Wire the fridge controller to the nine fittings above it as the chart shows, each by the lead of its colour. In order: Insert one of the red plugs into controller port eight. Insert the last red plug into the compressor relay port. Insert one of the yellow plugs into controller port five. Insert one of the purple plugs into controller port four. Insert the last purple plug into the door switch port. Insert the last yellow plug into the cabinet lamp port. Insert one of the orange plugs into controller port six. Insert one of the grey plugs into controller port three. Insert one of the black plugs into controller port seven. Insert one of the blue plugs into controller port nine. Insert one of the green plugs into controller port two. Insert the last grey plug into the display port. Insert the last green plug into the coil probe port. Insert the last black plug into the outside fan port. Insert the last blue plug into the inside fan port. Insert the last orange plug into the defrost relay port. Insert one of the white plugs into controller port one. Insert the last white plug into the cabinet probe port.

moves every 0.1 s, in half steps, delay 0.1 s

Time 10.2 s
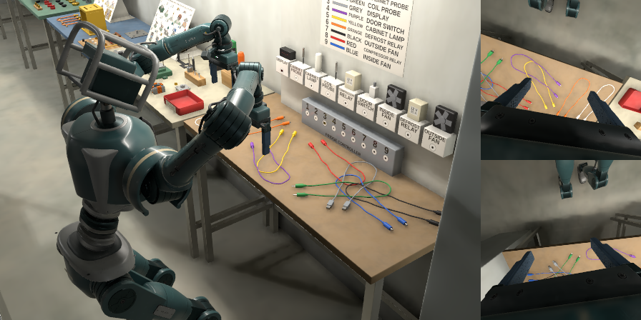C531 R504677569500600501439499579110e491622495 L483675666500600500439500579110e414649675

hold
R501500499500502500500
R509498494501508499500
R519496487506518497500
R531492481511530497500
R543490469516542496500
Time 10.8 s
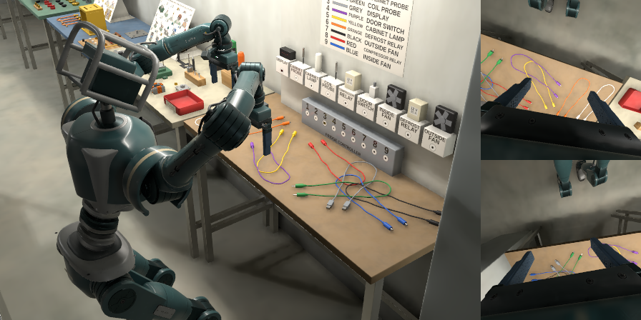C531 R506677568501600502444499583110e491622493 L483675666500600500439500579110e414649675

R551492461518552496500
R557494455523560497500
R563500450527570502500
R564508448531574506500
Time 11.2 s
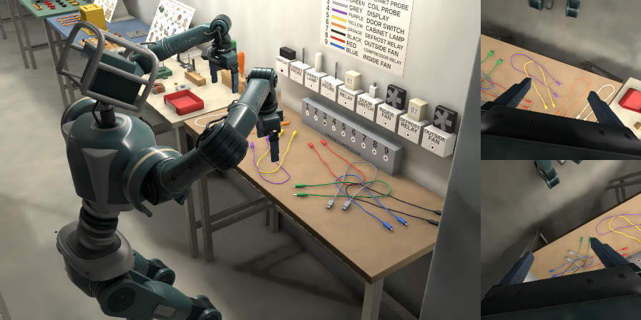C531 R519675559507598518484484597110e488632477 L483675666500600500439500579110e414649675

R564516451532576510500
R561526457535578516500
R557536470535578522500e510598453
R551546486535574527500e519604468
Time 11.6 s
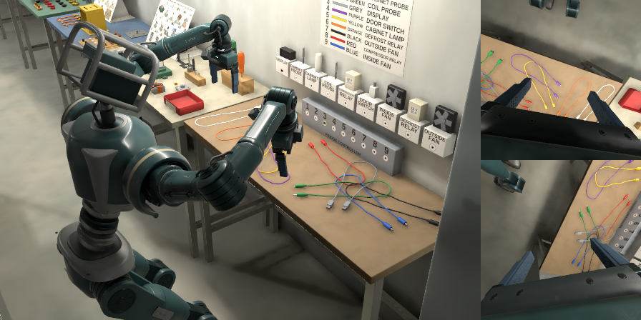C531 R531678549513593534534463587110e488645467 L483675666500600500439500579110e414649675

R545552506535570530500e524604482
R535554527535562533500e530604496
R526552547532554536500e538596513
R519546568528548537500e545588529
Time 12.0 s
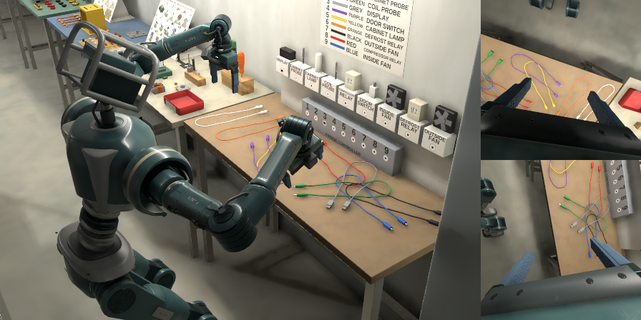C531 R540689550514584552579459546110e493668463 L483674666500600500439500579110e414649675

R509540581524542536500e548578543
R499530593522534534500e547564554
R492520597518528530500e546550559
R486512595514524526500e542536560
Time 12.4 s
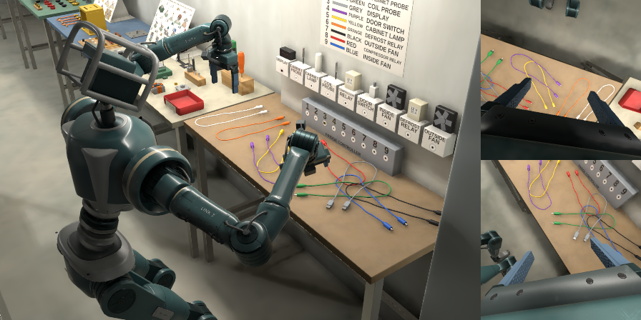C531 R543698569509576564598480509110e506687475 L483675666500600500439500579110e414649675

R481506589512518521500e536524557
R478502580510514519500e531516551
R479498565507512513500e525506546
R482498551504508510500e519502537
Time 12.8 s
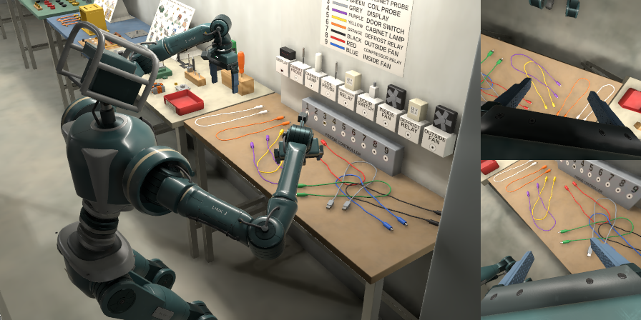C531 R539699588507572569600495495110e513691487 L483675666500600500439500579110e414649675

R485498537504504507500
R491498520
R496498507501502501500
hold
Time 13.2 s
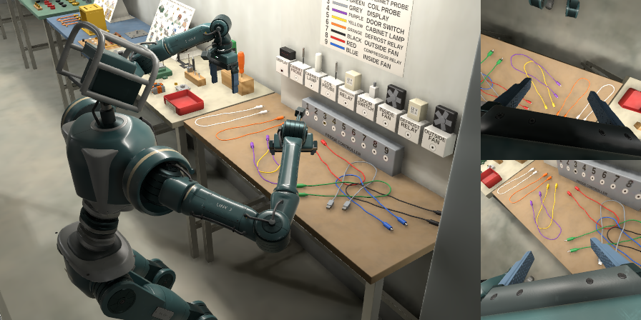C531 R536699594506571570600500492110e514692490 L483675666500600500439500579110e414649675

hold
hold
L494500506499490501497e494492500
L487500510496476504490e486482500
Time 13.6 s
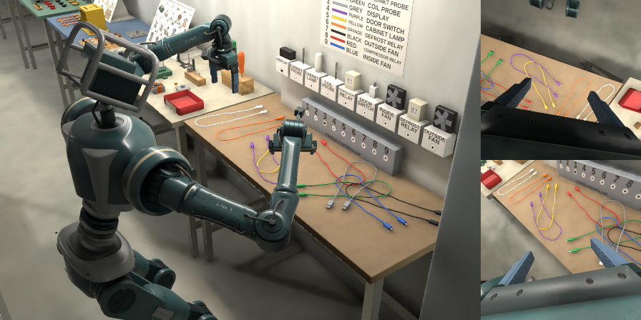C531 R536699594506571571600500492110e514692490 L482675667499600500437500578108e414649675

L474500519491454508500e475468500
L466500528486436511491e465464501
L459500535481424510500e460478511
L457500536480418508491e454500522
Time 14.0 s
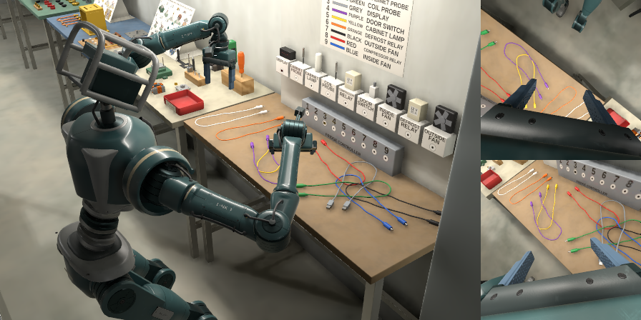C531 R536698594506571571600500492110e514692490 L476675672495599489410500544091e407643676

L457500539477416505500e446510528
L456500540477416503492
L454500542476416498500
R500500500 L456500543477416494491
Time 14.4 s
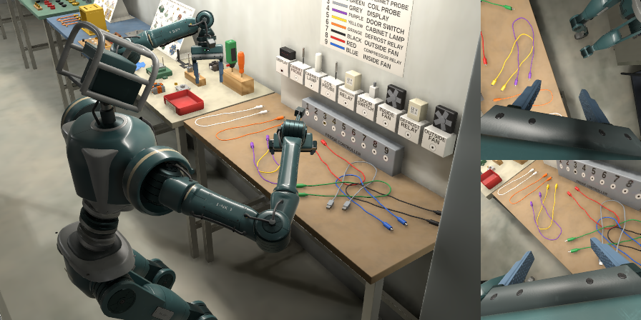C531 R536699594506571571600500492110e514692490 L466675681506596472402500482075e393646683

L456500543479418493500
L456500543482416490491
L454500545483416486500e390524510
L453500546483416483492e385528500
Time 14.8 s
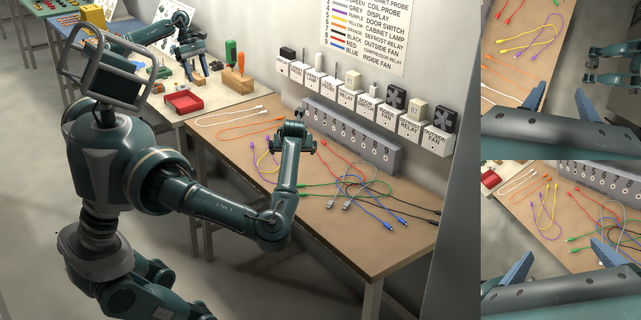C531 R536699594506571571600500492110e514692490 L458675689528591469425501434057e377650687

L451500548486416480500
L451500548490416479491
L450498546493416479500
L450500546496416479492
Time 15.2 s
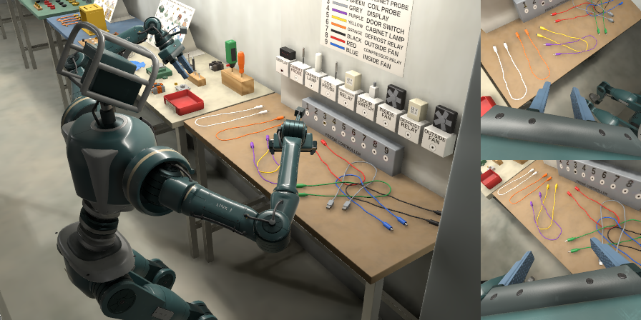C531 R536699594506571571600500492110e514692490 L446675701558581492487500401040e348661685

L453500543500422480500
L456500538503430480500
L466500528503446486500
L479500518503466492500
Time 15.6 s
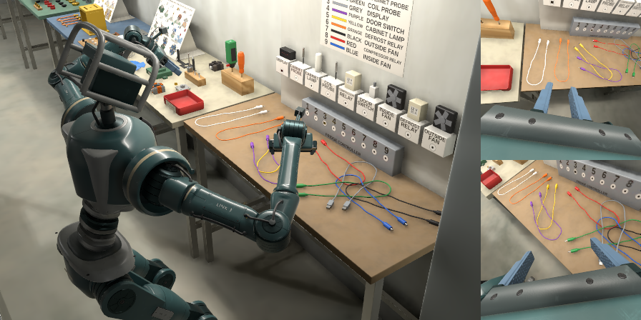C531 R536699594506571571600500492110e514692490 L438675708565572523533500406032e338669681

L491500508501484496500
L497500503500494500503
hold
L500500500500500500495
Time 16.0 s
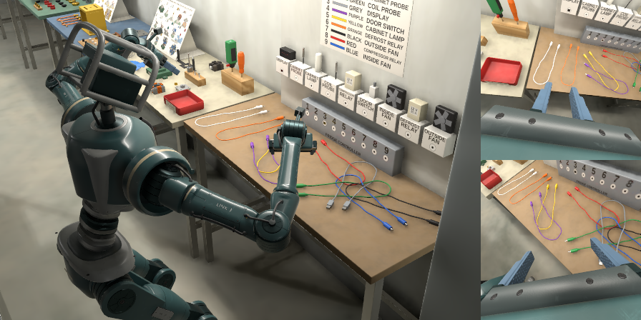C531 R536699594506571571600500492110e514692490 L436675710564571531544500410035e335671680

hold
hold
hold
B501501500
B503504499
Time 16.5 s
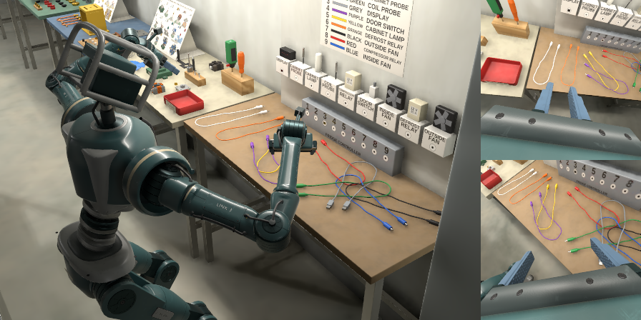C531 R536699595506571571600500492110e514692491 L436675710564570531544500410030e335671680

B507509498
B511514496
B515518495
B519522494
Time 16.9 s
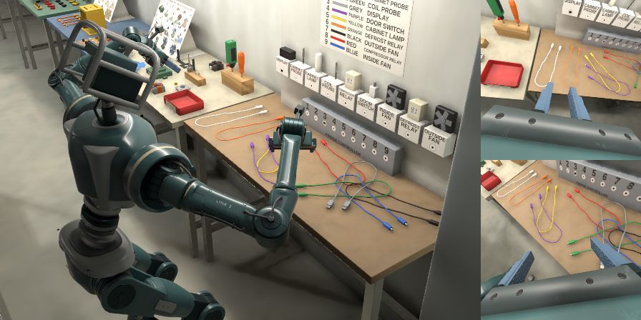C531 R537699600507571571600500491110e514692496 L438675716564570531543500410030e336671688

B522526494
B524530493
B526532492
B528534491
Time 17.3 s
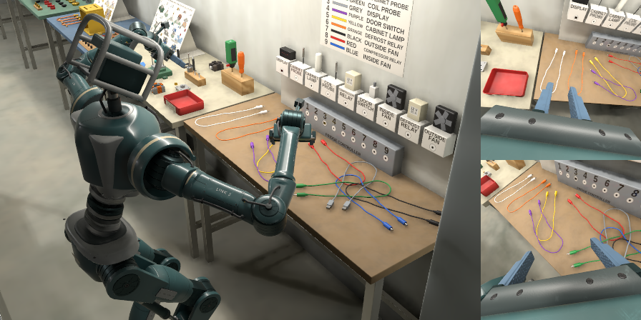C531 R538699613508571570599500488110e513692510 L441675732565570529541500409030e340671705

B529535491
B530537491
B531538490
B531538490
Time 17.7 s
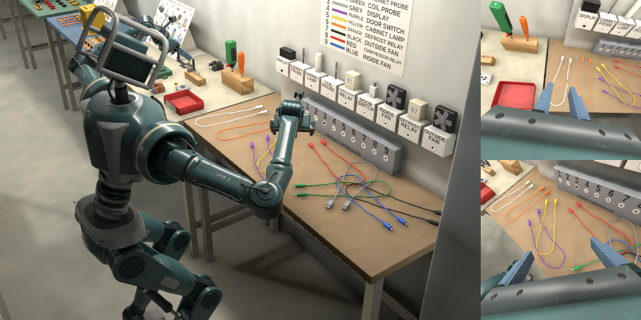C531 R540699627510571570599500486110e512692523 L446675748565570528539500408030e343671721

B530536491
B530535491
B528533492
B525531492
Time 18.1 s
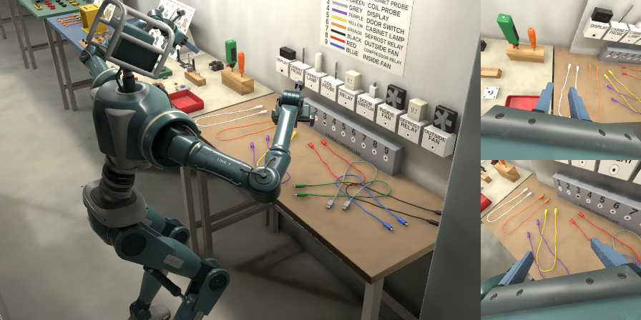C531 R543699646512571570599500483110e512692544 L453675770566570525536500407030e350671749

B522528493
B520525494
B517520495
B514516495
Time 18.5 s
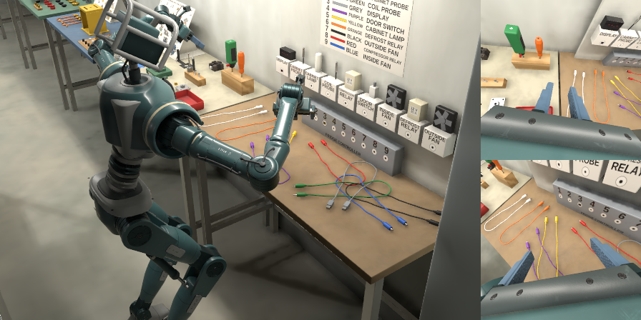C531 R544699656513571570598500481110e512692554 L457675782567570524534500406030e353671761

B510512497
B506507498
hold
hold
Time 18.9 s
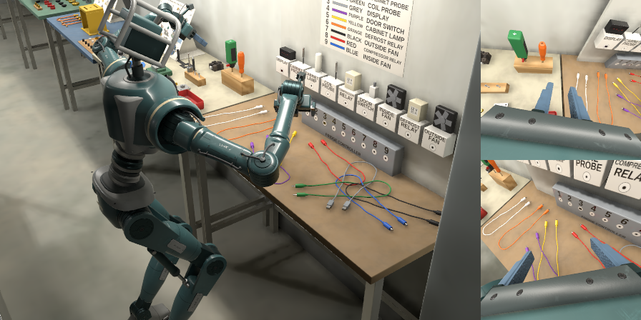C531 R546699661514571569598500480110e512692560 L459675787567570524533500406030e355671768

hold
hold
R501502501500500500494
R510510504
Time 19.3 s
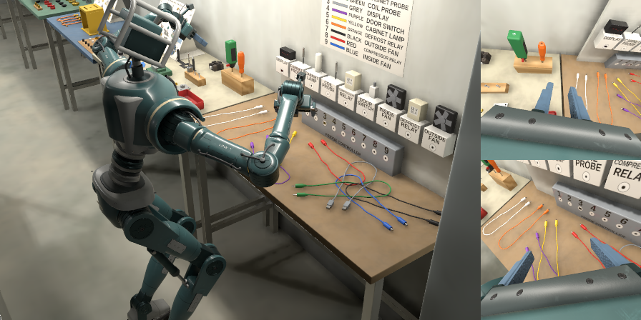C531 R545699660514571569598500480110e512692559 L459675787567570524534500406030e355671768

R521522513500500500478
R541542525
R558562533500498500469
R570572540
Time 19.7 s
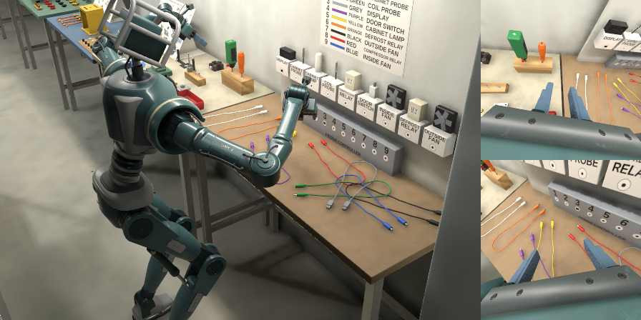C531 R552705664514571569598500481082e514694563 L459675787567570524534500406030e355671768

R574576542500498500468
R573580543
R569580542499500499478
R555578536
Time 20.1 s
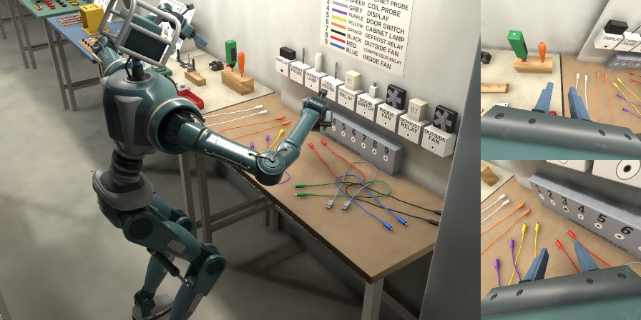C531 R567722673512571570598501482046e517702575 L459675787567570524534500406030e355671768

R538574530501500499500
R521564521501500499500
R510550513
R503534506
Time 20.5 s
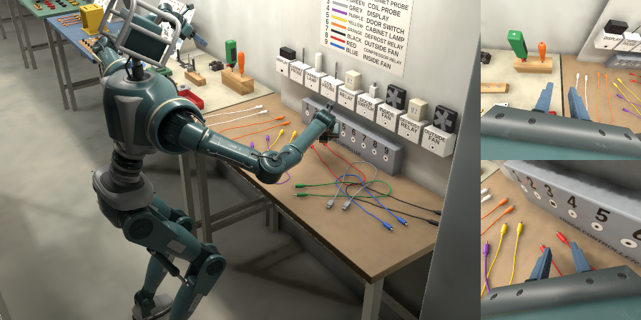C531 R575736679512571570599500483037e518707585 L459675787567570524534500406030e355671768

R501518501
hold
hold
hold
R501502510
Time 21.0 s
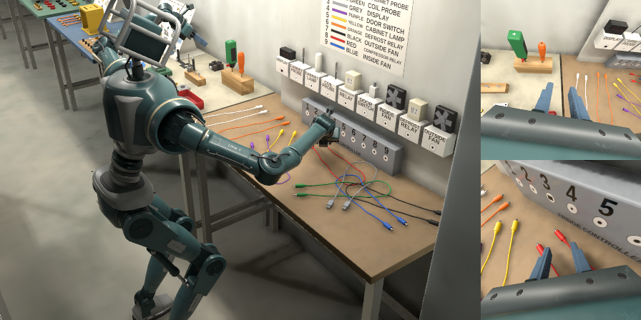C531 R575740679512571570598500483037e517709586 L459675787567570524534500406030e355671768

R505506523500500500503
R508510540
R511514548500498500497
R508518543
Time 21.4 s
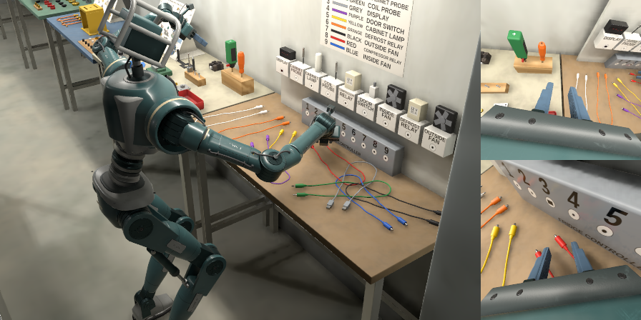C531 R576742687512571570599500483039e518709594 L459675787567570524534500406030e355671768

R505520526
R504518513
R501518504
R500516500
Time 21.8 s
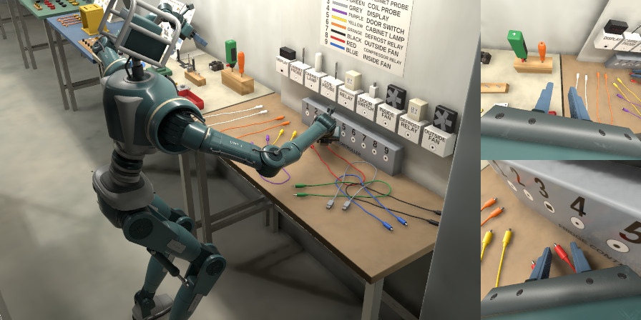C531 R577745690512571570599500484037e518710598 L459675787567570524534500406030e355671768

R500510500
R501508501
hold
R501508501499500501463
hold
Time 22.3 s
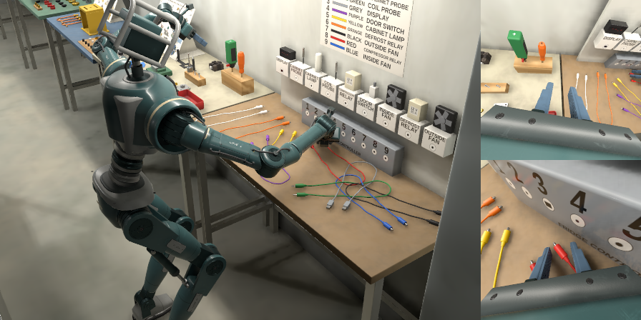C531 R578746690512570570599500483034e518710599 L459675786567570524533500406030e355671768

R499508501
hold
hold
hold
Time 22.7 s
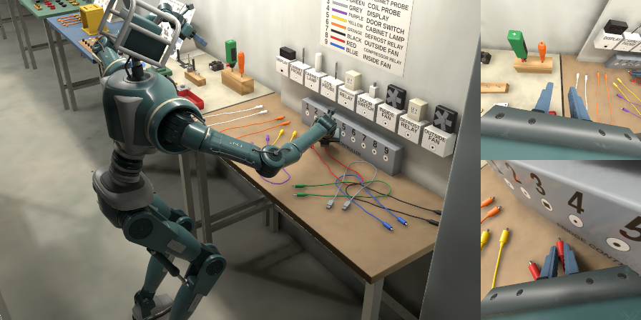C531 R578746690512570570599500483012e518710599 L459675786567570524534500406030e355671768

R496504501
R496494501
R497478503
R501458501
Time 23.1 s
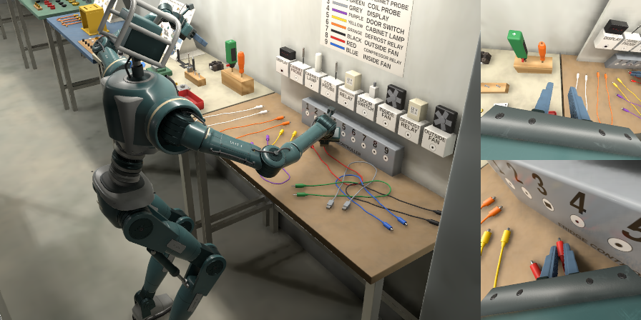C531 R577744691511571570599500484012e519709599 L459675787567570524534500406030e355671768

R500456500
R500464500
R500478500
hold
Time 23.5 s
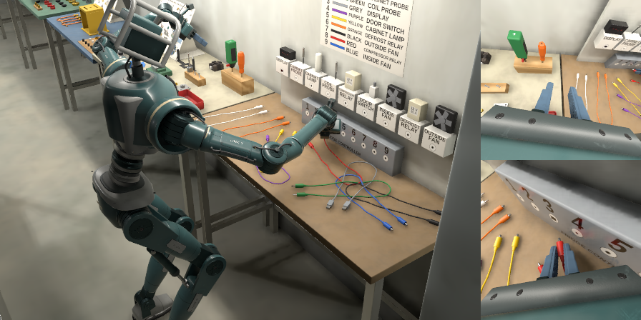C531 R577737691511571570599500484012e520707598 L459675787567570524534500406030e355671768

hold
hold
R500490497500502500500
R499480490500504500500
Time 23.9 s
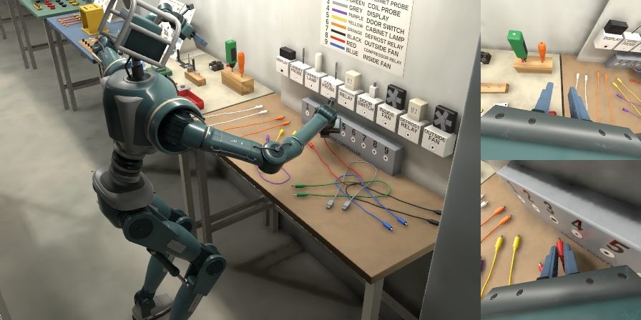C531 R577736690512571570599501483012e520706598 L459675787567570524534500406030e355671768

R499468467501512499500
R498464441501522499500
R495468409501536499500
R493478387501544501500
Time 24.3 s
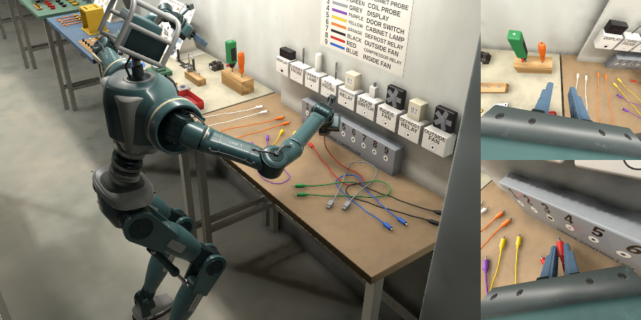C531 R577730681521570568596500471012e520705589 L459675787567570524533500406030e355671768

R501486378503548500500
R513490376503550500500
R535500384501550499500
R558510393501550499500
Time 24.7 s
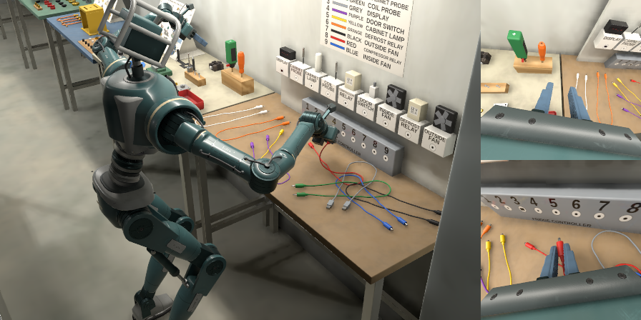C531 R578727655544569558579500439012e513701565 L459675786567570524533500406030e355671768

R576518409501546499500
R583518427501540499500
R580516464499528499500
R574514498499518499500
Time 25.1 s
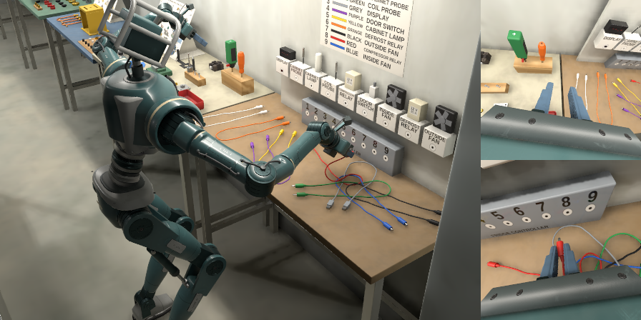C531 R594730637560568542557500418012e510700559 L459675786567570524534500406030e355671768

R561512519
R546508525
R528504520
R514502511
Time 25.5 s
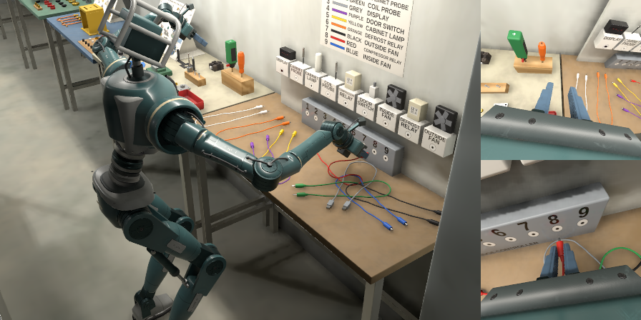C531 R606733641563568538552500415012e515703571 L459675787567570524534500406030e355671768

hold
R501498501
hold
hold
hold
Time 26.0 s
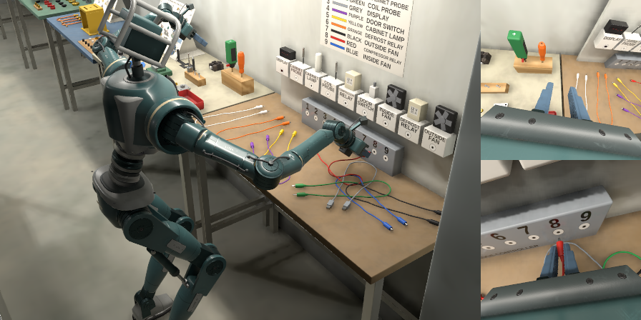C531 R607732642563568538552500415012e515703572 L459675787567570524534500406030e355671768

hold
R510502504499502501500
R517504509
R515504510
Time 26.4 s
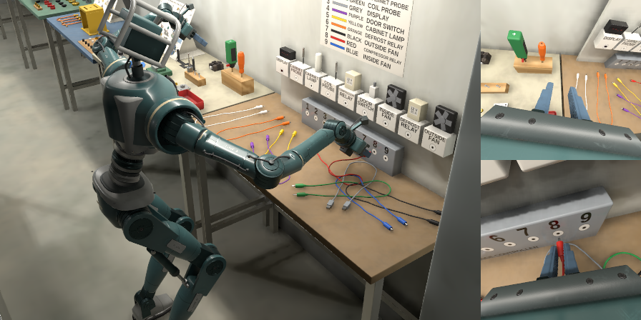C531 R609733643562569537551500414012e516703575 L459675787567570524534500406030e355671768

R513500507500500500500
R511500509
R514500509
R515500510
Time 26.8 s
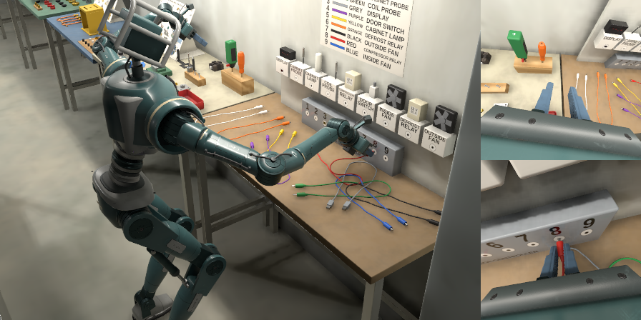C531 R611733644562569537551500414012e517703577 L459675786567570524534500406030e355671768

R518500510
R515500510
hold
hold
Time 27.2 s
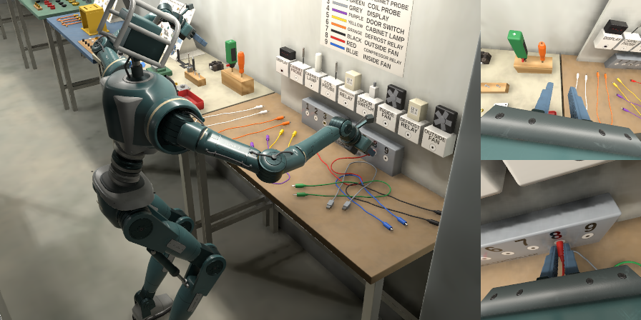C531 R612733645561570537552500414012e518703580 L459675786567570524533500406030e355671768

hold
R504500501
R499500499
hold
hold
